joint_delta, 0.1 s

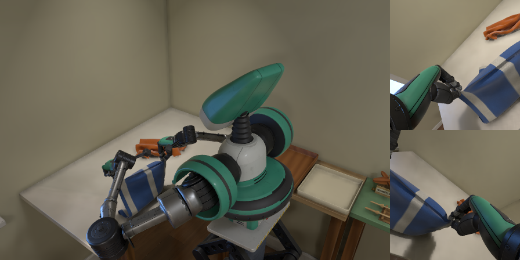R joints 44 34 -53 130 11 -97 62, 459 -71 167, 21 -1 -98, 98 -2 21, 0, tips 13 39 123, 24 49 125, 6 43 123, -10 43 56, -22 42 51. L joints 61 62 -60 124 46 -65 46, 500 162 173, 12 -3 -99, -96 26 -13, 0, tips 14 -37 125, 25 -48 125, 6 -48 126, -10 -43 56, -22 -42 51. Torso joints 274. Base. Camera -424 848 1072, 52 -68 -51, -79 -61 0

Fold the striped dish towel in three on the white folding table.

R526496522480519522472500t504513495i497490496m500497498r500500500l500500500 L519512530525492474531500t503479492i496509496m499510495r500500500l500500500 B500500500
